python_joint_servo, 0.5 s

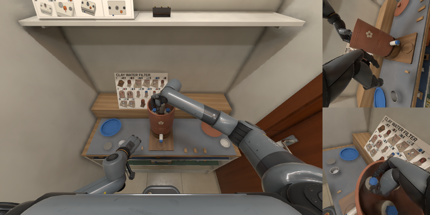R joints 46 29 -53 93 53 -65 34, 574 42 332, -28 16 -95, 83 54 -16, 13, tips 16 23 124, 25 61 127, 6 44 75, -13 40 66. L joints -17 55 -52 130 -34 -52 41, 365 165 252, 34 30 -89, -81 58 -11, 20, tips 17 -21 124, 26 -72 125, 6 -44 74, -13 -40 66. Torso joints 926. Base. Head 0 50. Camera 128 1 876, 64 0 -77, 0 -100 0
right.servo_j([0.803, 0.506, -0.918, 1.625, 0.931, -1.130, 0.592])
right.gripper.move(0.013)
right.move_thumb(0.016, 0.023, 0.124)
right.move_index(0.025, 0.061, 0.127)
right.move_middle(0.006, 0.044, 0.075)
right.move_ring(-0.013, 0.040, 0.066)
left.servo_j([-0.291, 0.952, -0.911, 2.275, -0.597, -0.904, 0.708])
left.gripper.move(0.020)
left.move_thumb(0.017, -0.021, 0.124)
left.move_index(0.026, -0.072, 0.125)
left.move_middle(0.006, -0.044, 0.074)
left.move_ring(-0.013, -0.040, 0.066)
torso.move(0.926)
base.move(0.000, 0.000, 0.000)
head.move(0.000, 0.873)

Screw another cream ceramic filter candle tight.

right.servo_j([0.720, 0.487, -0.922, 1.710, 0.654, -1.198, 0.994])
right.gripper.move(0.000)
right.move_thumb(0.018, 0.042, 0.119)
right.move_index(0.023, 0.039, 0.118)
right.move_middle(0.006, 0.044, 0.072)
right.move_ring(-0.013, 0.040, 0.063)
left.servo_j([-0.290, 0.951, -0.913, 2.276, -0.597, -0.906, 0.707])
left.move_ring(-0.013, -0.041, 0.066)
base.move(0.000, 0.000, -0.001)
head.move(0.003, 0.872)
